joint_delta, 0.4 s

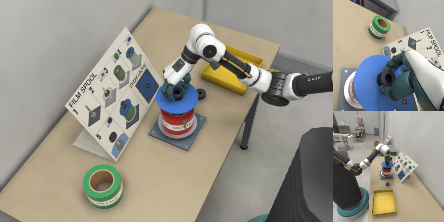R joints 33 23 99 46 -98 -26, 540 -286 207, 1 0 -100, 77 64 1, 35, tips 15 22 124, 24 70 125, 6 72 125, -10 40 59, -21 40 53. Torso joints 447. Base. Camera 424 576 1251, 11 -60 -80, -99 -14 -3

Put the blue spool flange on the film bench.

R548397495420441483485t504543481i497478493m499476490r500501498l500501498 B500500500
